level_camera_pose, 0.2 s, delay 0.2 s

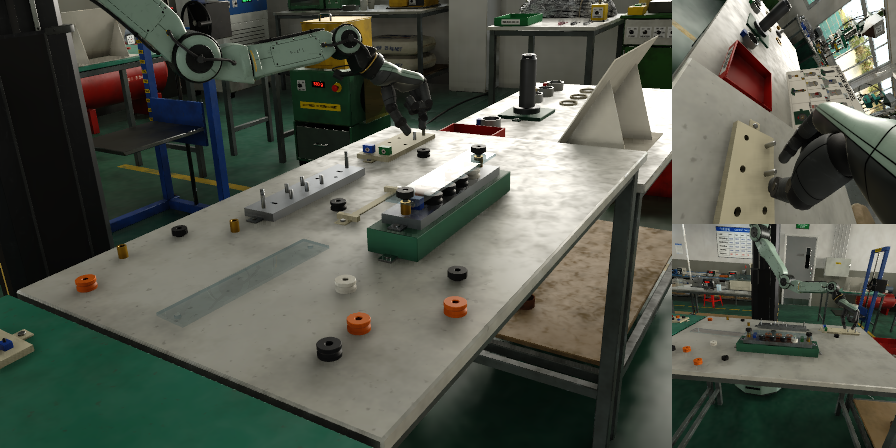R 163 389 1587, 26 94 -24, 87 -11 48, 11, tips 19 35 148, 20 78 150, 8 52 90, -13 48 80. Base. Camera 435, -2 37 93, 100 6 0
R541597647526594476587489548011t500500500i500500500m500500500r500500500 B500500500

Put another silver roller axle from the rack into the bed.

R540601647526594476587489548011t500499500r500501499
